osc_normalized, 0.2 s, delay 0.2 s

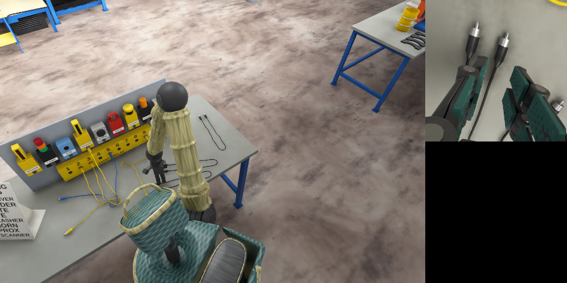R 434 -436 64, 0 0 -100, 72 -70 0, 30. Base. Camera -204 239 1433, 27 -59 -76, -90 -43 1

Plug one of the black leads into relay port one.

[-0.001, 0.003, -0.020, 0.000, 0.000, -0.007, 0.47, 0.000, 0.000, 0.000]
